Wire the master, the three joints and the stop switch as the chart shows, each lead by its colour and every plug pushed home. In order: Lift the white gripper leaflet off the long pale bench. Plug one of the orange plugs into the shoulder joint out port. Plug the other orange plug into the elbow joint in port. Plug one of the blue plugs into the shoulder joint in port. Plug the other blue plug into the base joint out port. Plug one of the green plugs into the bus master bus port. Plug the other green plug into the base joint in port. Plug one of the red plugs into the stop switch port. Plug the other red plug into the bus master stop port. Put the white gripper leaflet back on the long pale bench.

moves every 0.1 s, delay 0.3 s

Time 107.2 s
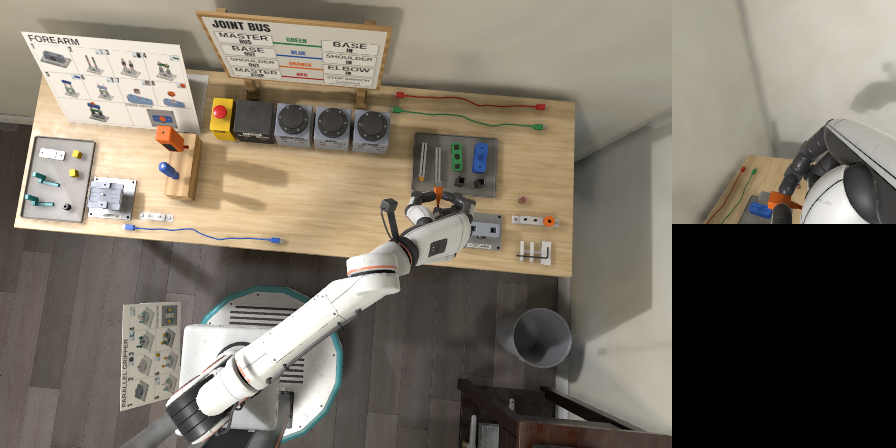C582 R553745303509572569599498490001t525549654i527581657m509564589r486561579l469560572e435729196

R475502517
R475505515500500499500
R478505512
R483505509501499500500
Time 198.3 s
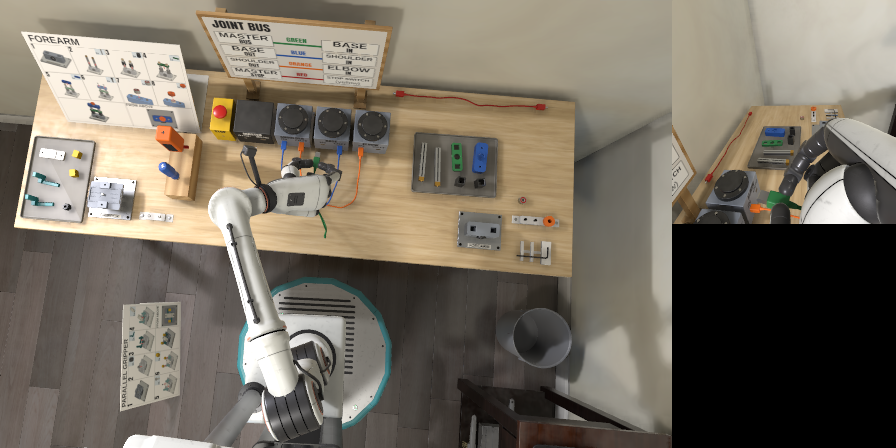C582 R483789329514579560597499477001t526549655i527580657m509564589r486561579l469559572e479728196

R460546510496499501500
R464545510496499501500
R467542510
R471539509498499501500
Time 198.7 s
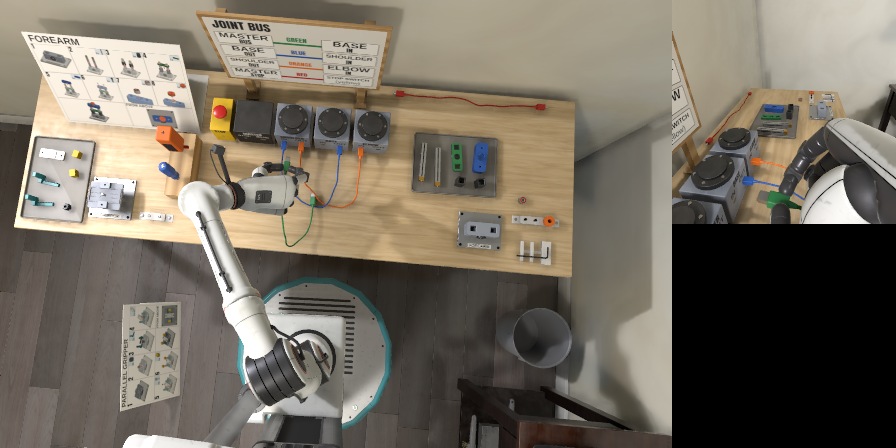C582 R463809332516583554597496477001t526549655i527580657m509564589r486561579l469559572e470729212

R474535509
R479530509
R485526508
R490522508500500502500
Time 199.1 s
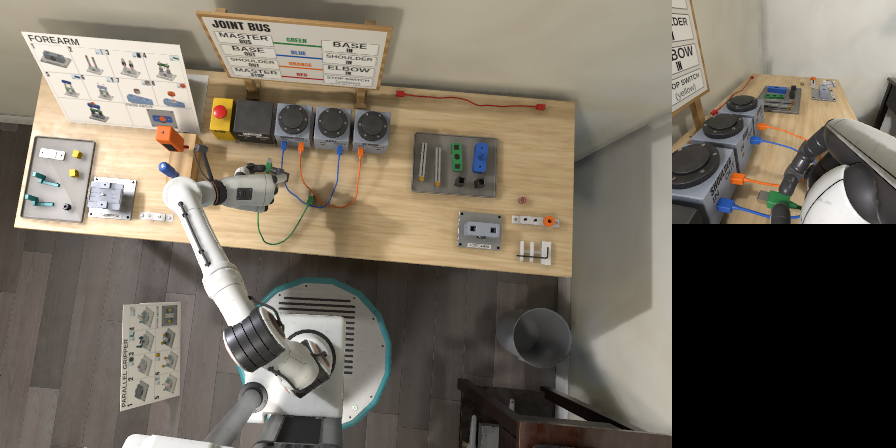C582 R450826335516584551597495477001t526549655i527580657m509564589r486561579l469559572e460734227

R493518507
R495514506
R496511505
R498506503
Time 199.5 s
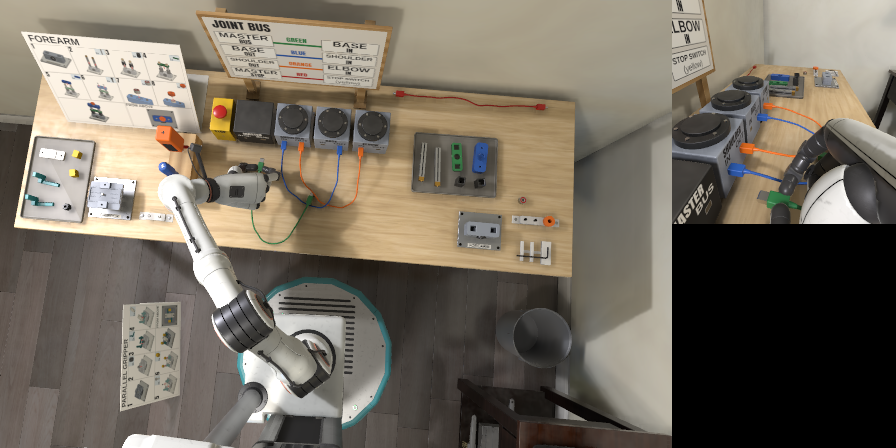C582 R442839339516585551597496476001t526549655i527580657m509564589r486561579l469559572e453740235

hold
hold
hold
hold
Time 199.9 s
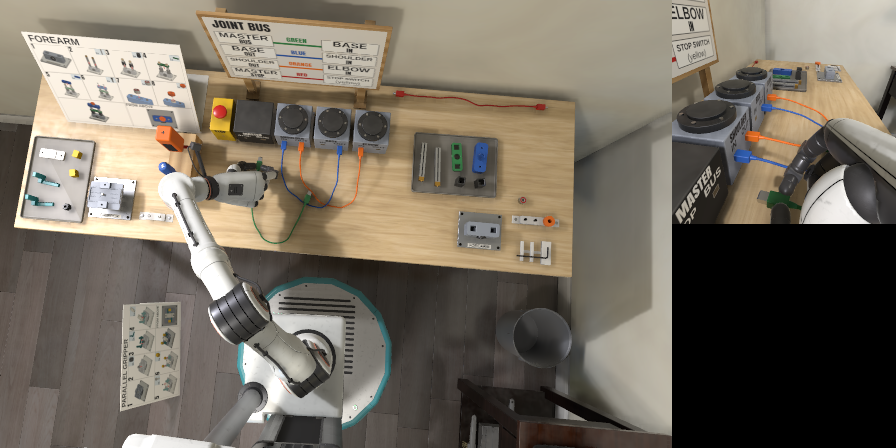C582 R441844341516585551597496477001t526549655i527580657m509564589r486561579l469559572e450742239

R501499499501500500500
R502499499
hold
R502499500
hold
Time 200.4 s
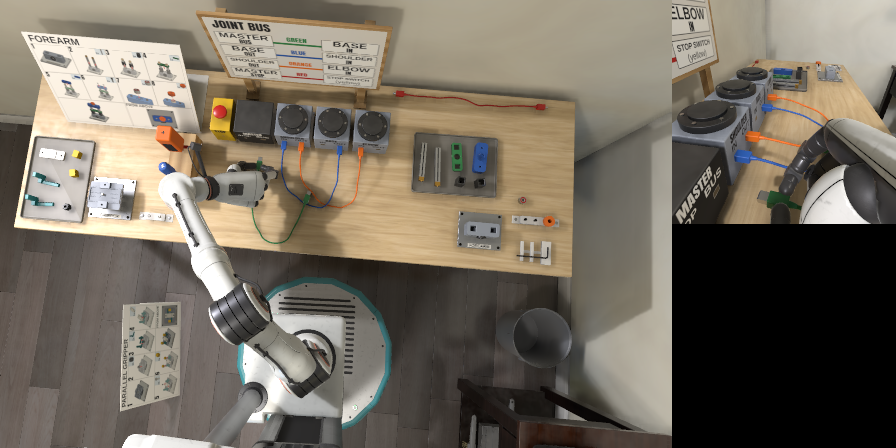C582 R441843341515585551597496477001t526549655i527580657m509564589r486561579l469559572e450742238

R501499499
hold
R502499505499498500500
R503500517498495501500
